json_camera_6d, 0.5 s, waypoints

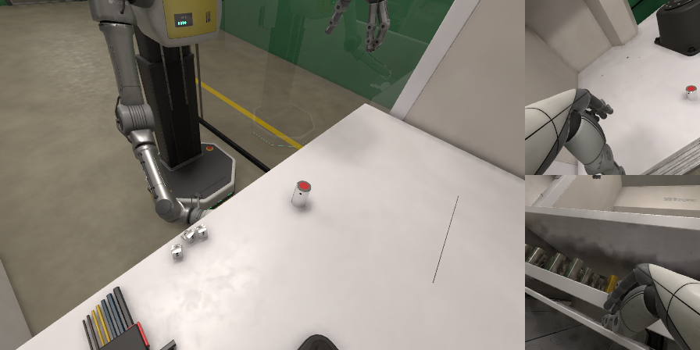R -63 179 818, 76 48 43, 60 -29 -74, 8, tips 17 39 134, 24 62 136, 6 63 136, -12 66 132. L 212 -339 588, -12 68 72, -73 -56 40, 104, tips 9 10 133, 25 -112 135, 6 -113 135, -11 -113 131. Camera 1378, 12 -68 -72
{"right": {"position": [-0.063, 0.179, 0.818], "rotation": [0.232, -0.824, 0.516, 0.604, -0.294, -0.741], "gripper": 0.008, "thumb": [0.017, 0.039, 0.134], "index": [0.024, 0.062, 0.136], "middle": [0.006, 0.063, 0.136], "ring": [-0.012, 0.066, 0.132]}, "left": {"position": [0.212, -0.339, 0.588], "rotation": [-0.676, 0.477, -0.561, -0.727, -0.557, 0.402], "gripper": 0.104, "thumb": [0.009, 0.010, 0.133], "index": [0.025, -0.112, 0.135], "middle": [0.006, -0.113, 0.135], "ring": [-0.011, -0.113, 0.131]}}

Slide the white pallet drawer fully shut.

{"right": {"position": [-0.051, 0.187, 0.811], "rotation": [0.226, -0.825, 0.518, 0.606, -0.298, -0.738], "gripper": 0.009, "thumb": [0.017, 0.039, 0.134], "index": [0.024, 0.062, 0.136], "middle": [0.006, 0.063, 0.136], "ring": [-0.012, 0.072, 0.134]}, "left": {"position": [0.213, -0.338, 0.588], "rotation": [-0.676, 0.477, -0.561, -0.727, -0.557, 0.402], "gripper": 0.104, "thumb": [0.009, 0.010, 0.133], "index": [0.025, -0.112, 0.135], "middle": [0.006, -0.113, 0.135], "ring": [-0.011, -0.113, 0.131]}}
